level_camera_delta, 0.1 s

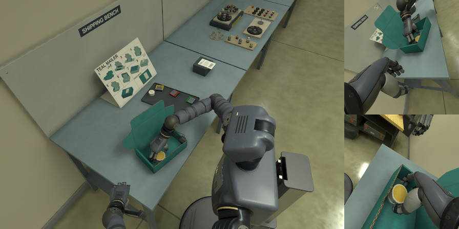R -75 1107 614, 0 100 0, -73 0 -68, 67, tips 15 5 124, 24 88 125, 6 88 125, -10 39 65, -21 39 59. L -215 1019 355, -10 98 17, -3 17 -99, 40, tips 14 -19 124, 21 -74 126, 4 -74 125, -13 -75 121, -27 -77 109. Base. Camera 1152, -1 77 63, 100 1 0

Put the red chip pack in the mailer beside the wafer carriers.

R500497500500500500499t500500500i500500500m500500500r500500500l500500500 L500500500500500500499t500500500i500501500m500501500r500500500l500500500
